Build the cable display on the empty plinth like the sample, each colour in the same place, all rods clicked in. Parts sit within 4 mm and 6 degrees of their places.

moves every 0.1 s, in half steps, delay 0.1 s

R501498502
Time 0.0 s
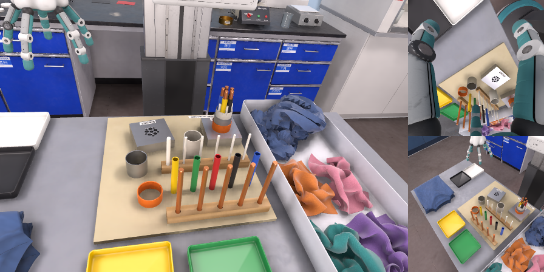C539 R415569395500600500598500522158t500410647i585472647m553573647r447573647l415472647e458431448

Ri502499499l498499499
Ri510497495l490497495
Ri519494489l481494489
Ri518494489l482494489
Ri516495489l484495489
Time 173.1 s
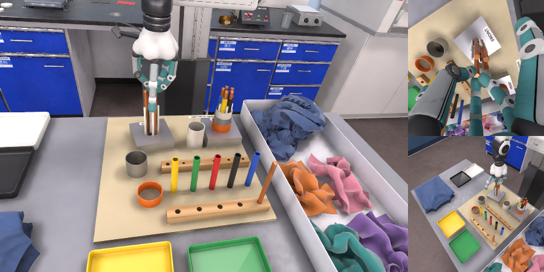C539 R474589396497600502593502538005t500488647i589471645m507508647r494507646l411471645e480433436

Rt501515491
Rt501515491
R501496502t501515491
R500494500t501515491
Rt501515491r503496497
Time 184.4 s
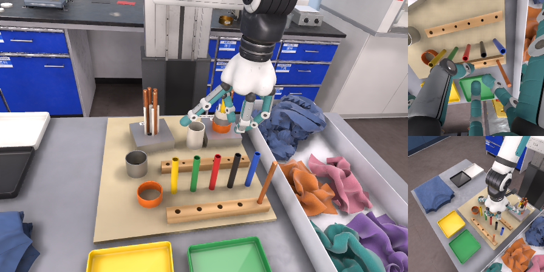C539 R525584358500600501557501418020t500482647i613463629m511515647r489515646l387463629e504445423

R542498473497528499500
R538498473497526499500
R533500473500524500500
R532502473500520500500
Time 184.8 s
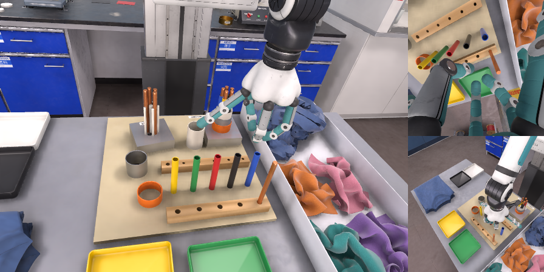C539 R535584352500600500538500408020t500482647i613463629m511515647r489515646l387463629e508449420

R531502476499516498500
R530502479499516498500
R526506481497514499500
R521512483498510501500
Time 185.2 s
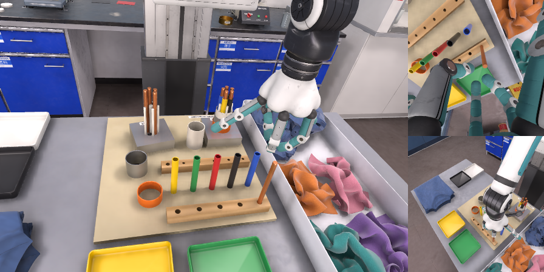C539 R542585346500600500526500403020t500482647i613463629m511515647r489515646l387463629e512454417

R513518489500506500500
R506522495499504498500
R501522497
R498520501
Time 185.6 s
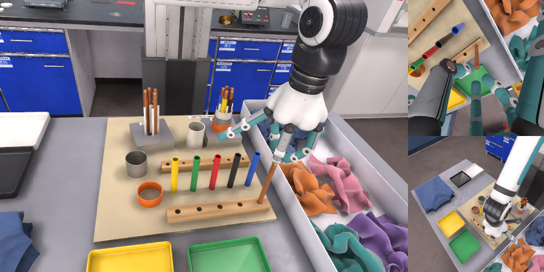C539 R545589344500600500521500402020t500482647i613463629m511515647r489515646l387463629e514459415

R496518502500500500500
R496516502
R496512502
R498510501
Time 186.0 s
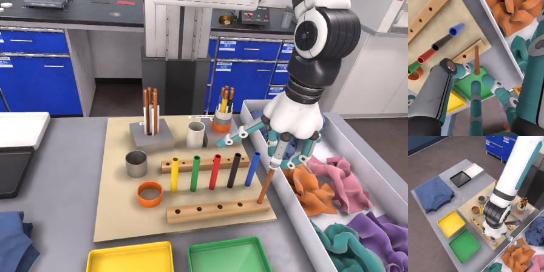C539 R545594344500600500521500402020t500482647i613463629m511515647r489515646l387463629e515461413

R498508501
R499504503
hold
hold
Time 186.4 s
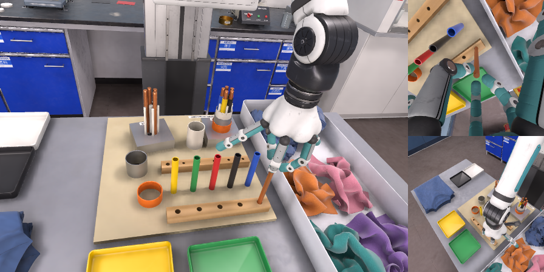C539 R545595344500600500521500402020t500482647i613463629m511515647r489515646l387463629e515463412

R496498502
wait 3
R499498503
R501498502
hold
hold
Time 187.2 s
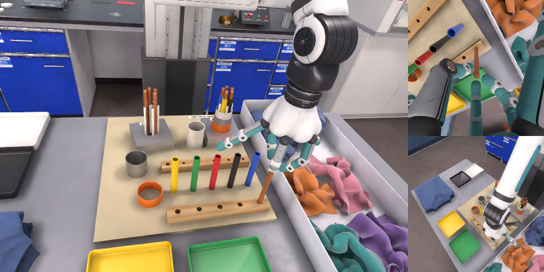C539 R545595344500600500521500402020t500482647i613463629m511515647r489515646l387463629e515463412

hold
Rt500503500m498497500r502498500
Rt500505500m497496500r502497500
Rt500505500m497496500r502497500
Rt500505500m497496500r503496500
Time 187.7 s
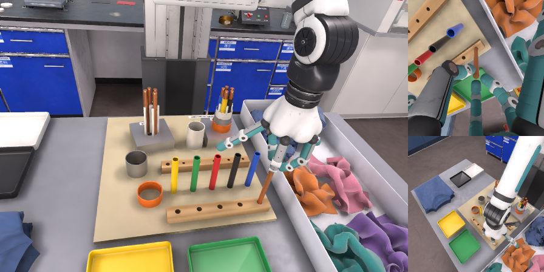C539 R545595344500600500521500402015t500485647i613463629m509512647r491513646l387463629e515463412

Rt500505500m497496500
Rt500505500m496496500r503496500
Rt500501499m499498499r501499500
Rt500506496i498501502m496494496r503495497l501501501
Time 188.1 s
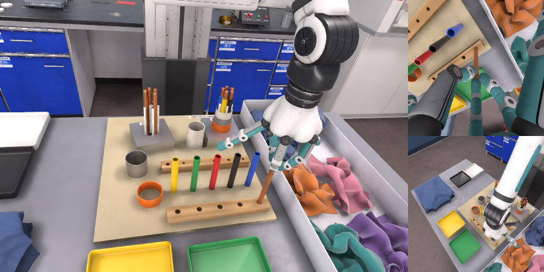C539 R545595344500600500521500402008t500489648i613463629m507510648r492511647l387463629e515463412

Rt500512492i495502504m493490492r506491493l504501504
Rt500516490i494502505m491488491r508489492l507502506
Ri494502505r508490492
R496494502i494502505l506502505
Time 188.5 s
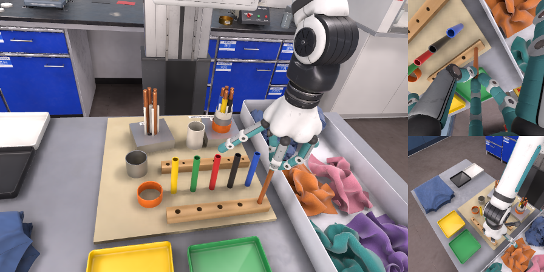C539 R545596344500600500521500402006t500490646i608465634m507508647r493509646l392465633e515463412

R496486502i494502505l506502505
R496476502i494502504l506502505
R496466502i494502504l506502504
R496456502i493502504l503501502
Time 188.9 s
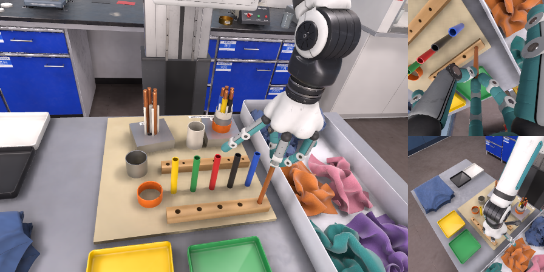C539 R545592344500600500521500402006t500490646i600468639m507508647r493509646l398467639e515461413

R498444501i493502504
R499434503i494502503l503501502
R498426501i495502502
R496420502500502500500i496501502
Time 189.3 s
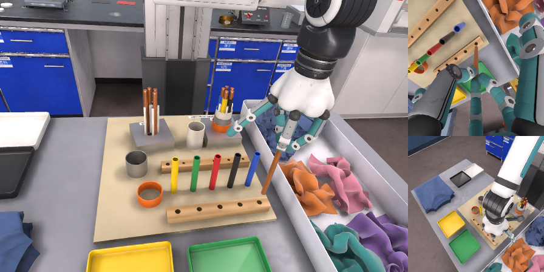C539 R545580344500600500521500402006t500490646i593470643m507508647r493509646l402468641e513455417

R493418504500506500500
R479424512500508500500
R457436526502510499500
R439454534502510499500
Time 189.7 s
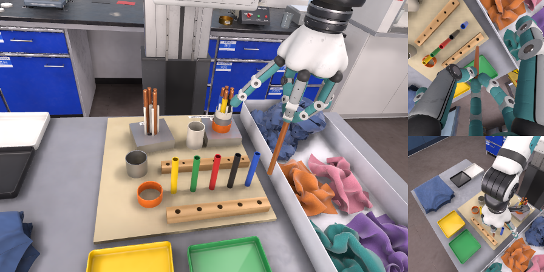C539 R542564345500600499517499401006t500490646i590471645m507508647r493509646l404469642e510446424

R430474539500510500500
R426490541500512500500
R425498543500512500500
R425500543501512502500
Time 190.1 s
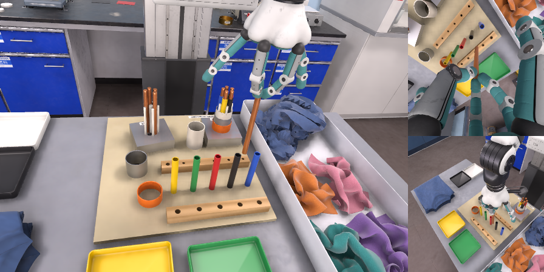C539 R527559354501600499508499400006t500490646i590471645m507508647r493509646l404469642e502437432

R426498545501512502500
R424496546502514499500
R424496544500514500500
R422498540500512500500
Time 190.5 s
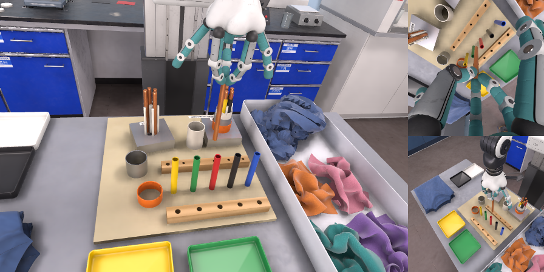C539 R511559363501600500498500400006t500490646i590471645m507508647r493509646l404469642e495431439

R420498537500512500500
R420498537501512502500
R424498540501512502500
R429496541501512502500t500514491m491490492r508491493
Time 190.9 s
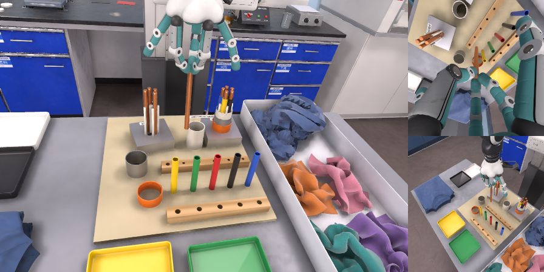C539 R494559371501600499489499401006t500490646i590471645m507508647r493509646l404469642e489427445

R434496539500510500500
R441496538500508500500
R446496540501506502500
R453496541501504502500
